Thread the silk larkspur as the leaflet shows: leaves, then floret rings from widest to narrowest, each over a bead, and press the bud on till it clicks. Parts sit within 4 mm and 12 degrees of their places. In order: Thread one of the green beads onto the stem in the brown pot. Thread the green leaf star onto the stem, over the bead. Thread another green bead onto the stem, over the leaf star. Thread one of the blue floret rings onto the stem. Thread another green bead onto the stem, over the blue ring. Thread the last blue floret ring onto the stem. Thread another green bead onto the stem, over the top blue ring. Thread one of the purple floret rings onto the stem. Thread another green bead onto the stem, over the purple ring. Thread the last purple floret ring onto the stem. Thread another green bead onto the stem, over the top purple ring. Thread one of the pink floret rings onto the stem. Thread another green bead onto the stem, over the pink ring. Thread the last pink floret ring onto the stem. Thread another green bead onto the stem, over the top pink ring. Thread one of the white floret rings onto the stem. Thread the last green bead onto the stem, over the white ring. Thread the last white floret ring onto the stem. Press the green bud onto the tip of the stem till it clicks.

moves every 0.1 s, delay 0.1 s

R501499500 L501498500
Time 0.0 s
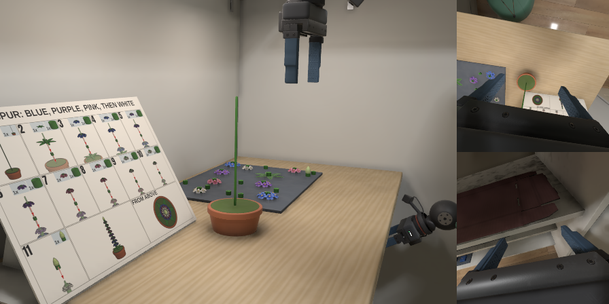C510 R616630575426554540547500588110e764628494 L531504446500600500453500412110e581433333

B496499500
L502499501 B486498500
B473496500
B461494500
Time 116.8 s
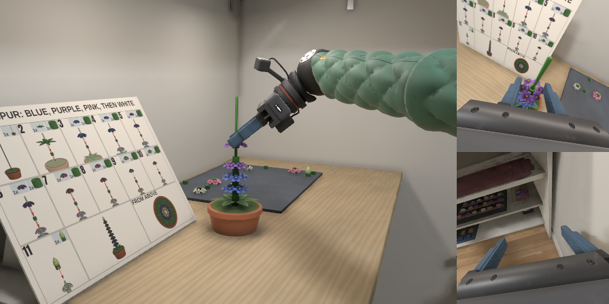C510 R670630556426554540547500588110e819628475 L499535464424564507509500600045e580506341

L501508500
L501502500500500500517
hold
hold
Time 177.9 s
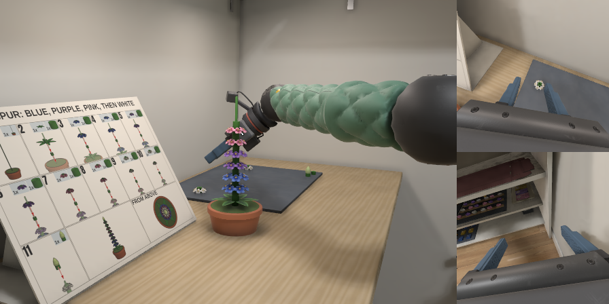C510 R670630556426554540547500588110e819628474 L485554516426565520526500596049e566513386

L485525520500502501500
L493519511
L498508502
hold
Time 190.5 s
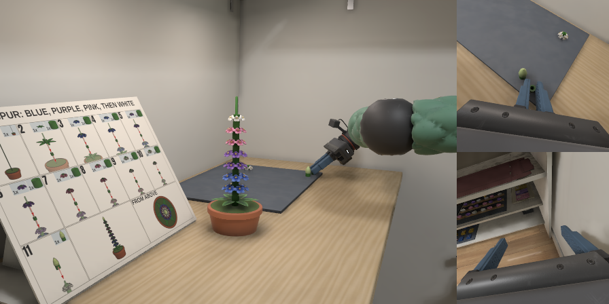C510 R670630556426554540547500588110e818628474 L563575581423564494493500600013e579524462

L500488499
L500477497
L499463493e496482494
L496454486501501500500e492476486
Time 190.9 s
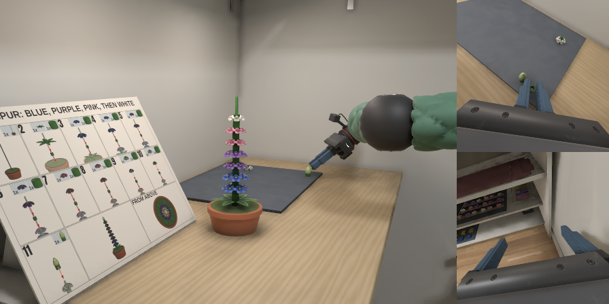C510 R670630556426554540547500588110e818628474 L562569580423564494493500600013e579522461

L491457474501502499500e487478473
L486464463500502500500e484482463
L483471456500502500500e484484457
L483475454500503500500e484489451
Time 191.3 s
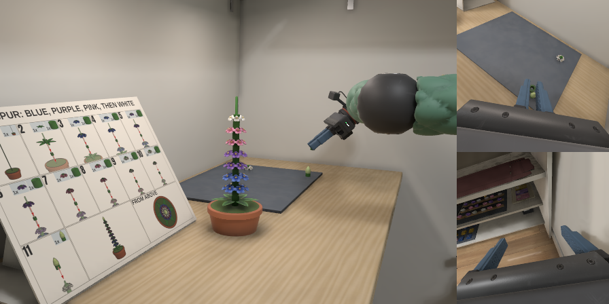C510 R670630556426554540547500588110e819627474 L558553568423564497495500600013e574512450

Re497501502 L483477453e486491450
L482476451500502500500
L483478452499503500500
L482477452500503500500
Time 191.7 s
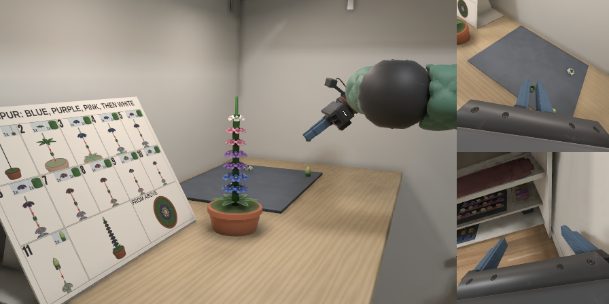C510 R670630556426554540547500588110e819628474 L551543548423564500500500600013e568507428

L483477452500502500500
L483478453500502500500
L483478454500502500500
L483478453499503500500e502491449
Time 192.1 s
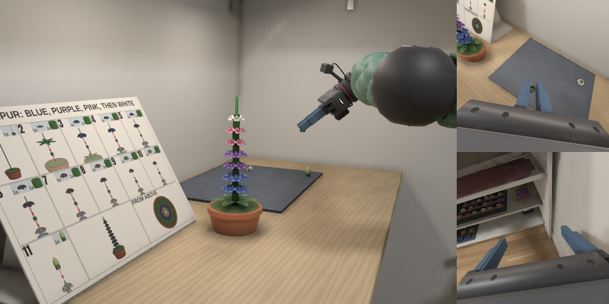C510 R670630556426554540547500588110e819628474 L543534528423564503504499600013e565502405

L483476452499503500500e504491446
L484477454500502500500e506493450
L483477453500502500500e508495450
L483477453500502500500e510496451
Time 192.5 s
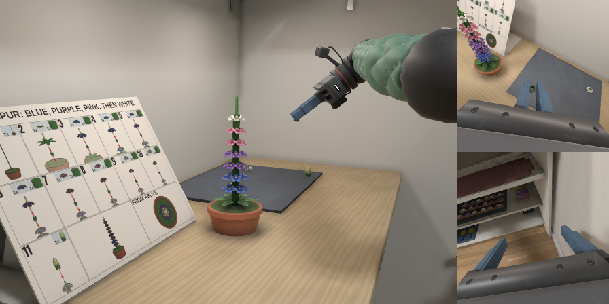C510 R670630556426554540547500588110e819628474 L535525507423564506508500600013e567499382

L483477453e512495451
L483477453
L483476454
L482477454
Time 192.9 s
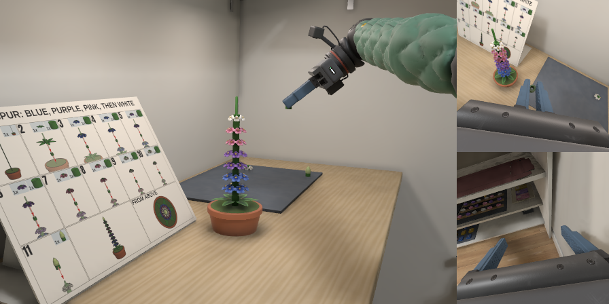C510 R670630556426554540547500588110e818628474 L528516487424564507509500600013e572496361

L480478454
L476479457
L470481463
L466486473e508499484
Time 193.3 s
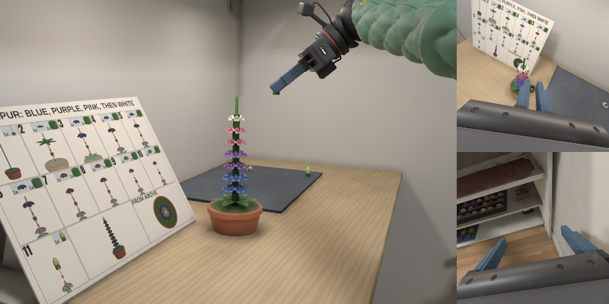C510 R670630556426554540547500588110e818628475 L518507468424564507509500600013e579496344

L471492487
L479496497
L490498501
L497498500
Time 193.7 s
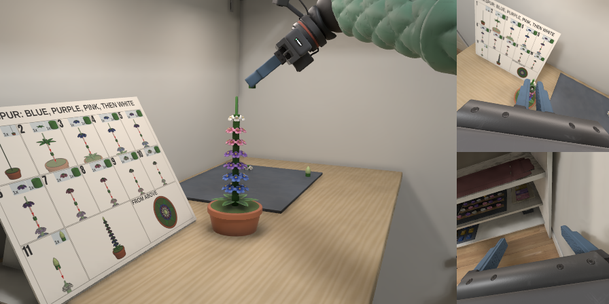C510 R670630556426554540547500588110e818628475 L506505463424564507509500600013e581496341

hold
hold
hold
hold
L502498502
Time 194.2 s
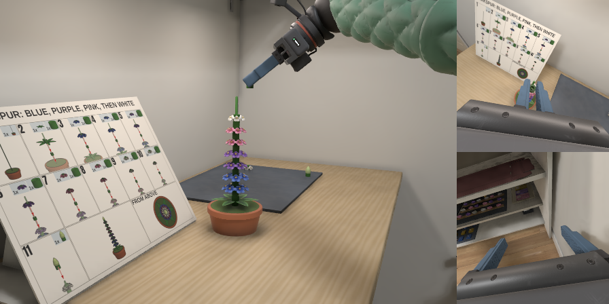C510 R670630556426554540547500588110e818628475 L506505462424564507509500600013e581496341

L503498503
hold
hold
L501498501
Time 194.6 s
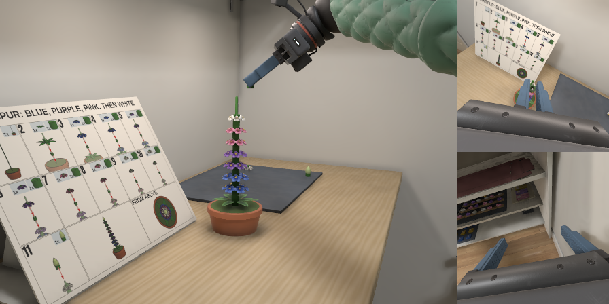C510 R670630556426554540547500588110e818628475 L506505463424564507509500600013e581496341

L495499502
L488499503
L486501503
L487502503500501500500
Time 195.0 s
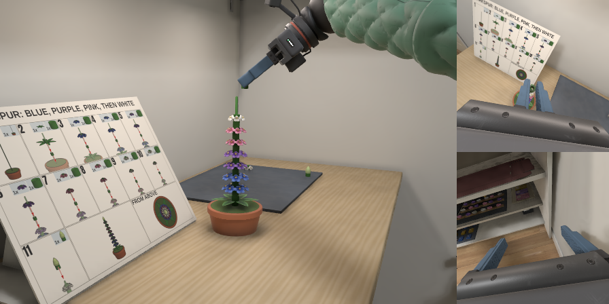C510 R670630556426554540547500588110e818628475 L502505464424564507509500600013e580496342

L493504502
L499506501500500500500
L502507500
L502507500
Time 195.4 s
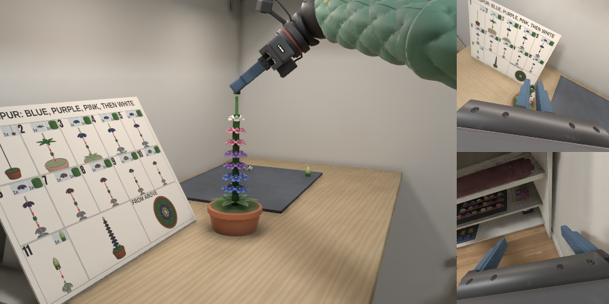C510 R670630556426554540547500588110e818628475 L500508464424565507509500600013e579497343

L501511500
L501515501
L501516501
L502512501
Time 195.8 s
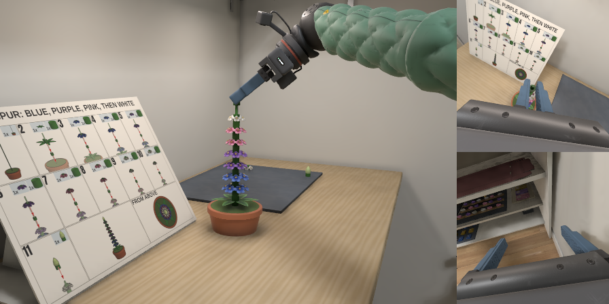C510 R670630556426554540547500588110e819628475 L500514464424564507509500600013e579500343

L502507500e500501500
L502503500500500500515
hold
hold
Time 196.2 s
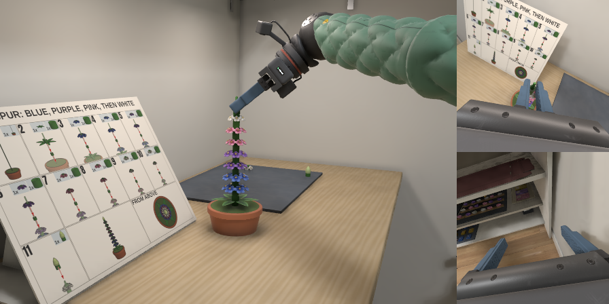C510 R670630556426554540547500588110e819628475 L500518464424565507509500600022e580500342

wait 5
L501497500
hold
hold
hold
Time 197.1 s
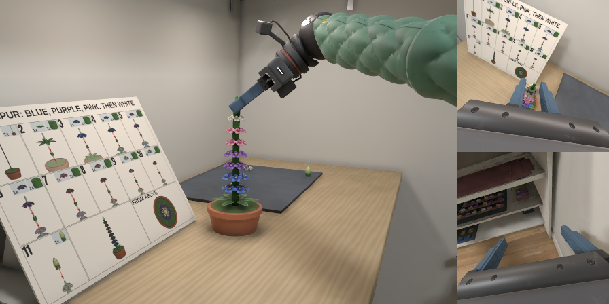C510 R670630556426554540547500588110e819628475 L500517464424565507509500600028e580500342

L512498499
L523499499
L532500503
L535502510
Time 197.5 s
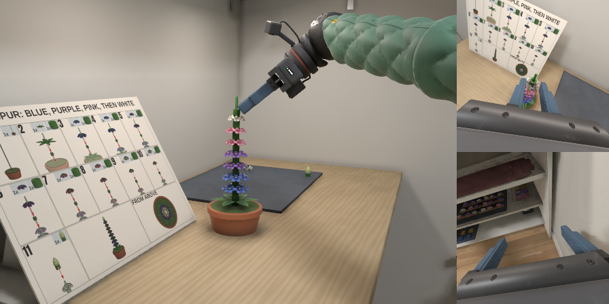C510 R670630556426554540547500588110e819628475 L506518464424564507509500600028e580501341

L528507527500502500500
L517512543500504500500
L507515551499505500500e483501539
L502515553499506500521e484501539
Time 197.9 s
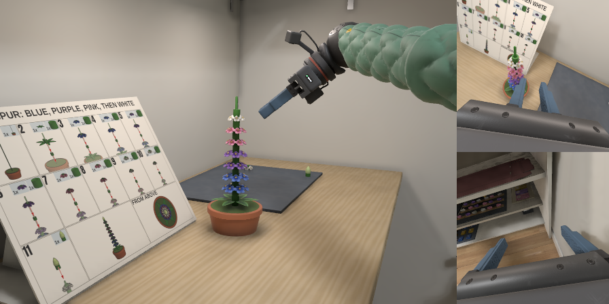C510 R670630556426554540547500588110e818628475 L515522477424564510513500599028e577502347

L501513552500506500500e485504541
L501513550501506500500e487506539
L501513551501506500500
L501515552500506500500
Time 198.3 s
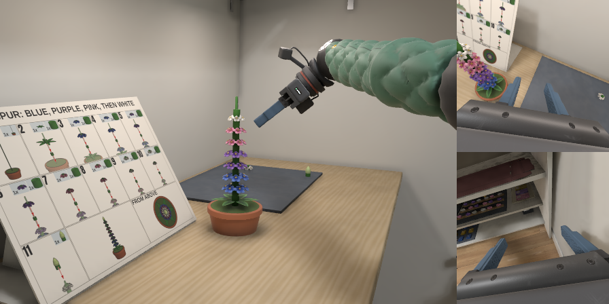C510 R670630556426554540547500588110e818628474 L515529499426565517522500598049e571502364

L500515553500506501500
L500514553500506501500
L501513552500506500500
L501513551500506500500
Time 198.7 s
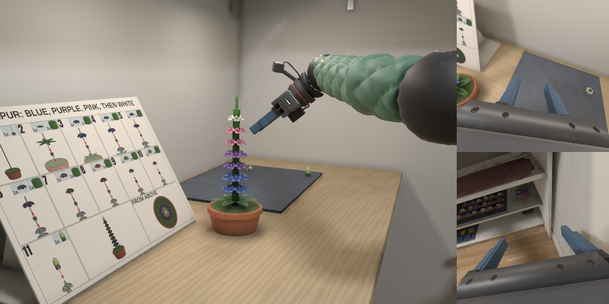C510 R670630556426554540547500588110e818628474 L514536522427565523530500595049e567505382

L500513550501506501500e497507542
Re497502501 L500514552501507501500
L500513551500506500500
L501512551500506500500
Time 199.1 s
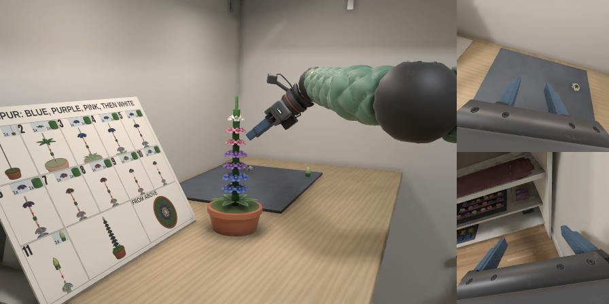C510 R670630556426554540547500588110e818629474 L513542544430565529539500592049e565508400

L501516551500506500500
L500514552500506501500
L500513552501506501500
L501514552501506501500
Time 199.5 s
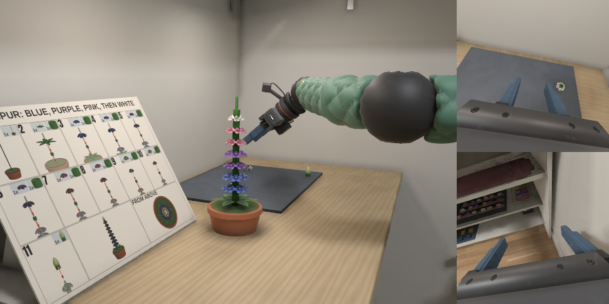C510 R670630556426554540547500588110e818628474 L513549566432565535546500589049e566511419

L500516550500506501500
L500517550500506500500
L500520545500505500500
L500523538501504501500
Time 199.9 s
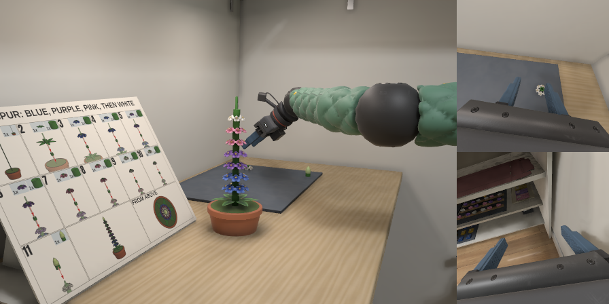C510 R670630556426554540547500588110e818628474 L512557588436565540553500585049e570516439

L500521524
L500516512
L500508502500500500500
hold
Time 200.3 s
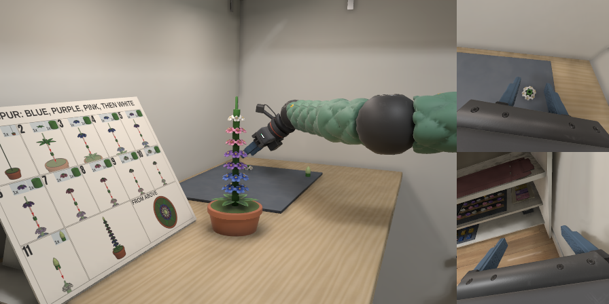C510 R670630556426554540547500588110e819628474 L512566597436564542556500583049e574521450

hold
hold
L500498500
L500503500
L499512499
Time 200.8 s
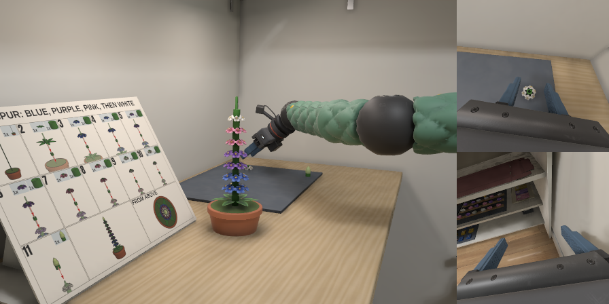C510 R670630556426554540547500588110e819628474 L512566597436565542556500583049e574522451

L499518499
L500519499
L501514499
L500506499
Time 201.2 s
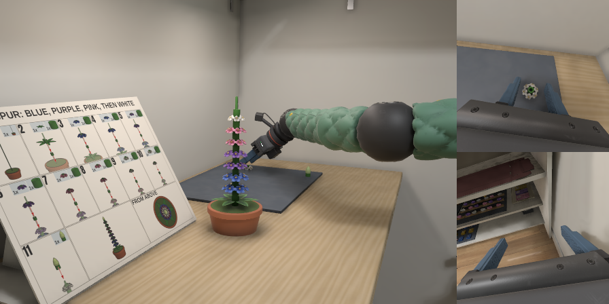C510 R670630556426554540547500588110e819628474 L512573597437565542556500583049e575526451

L500500499
hold
L501499499500500500479
hold
hold
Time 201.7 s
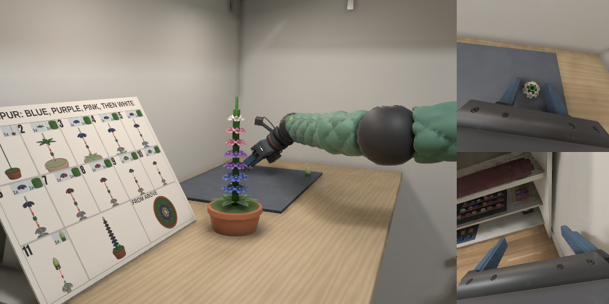C510 R670630556426554540547500588110e819628474 L512575597436565542556500583049e575527451

hold
L501496499
L501488499e501494501
L500478498e500489500
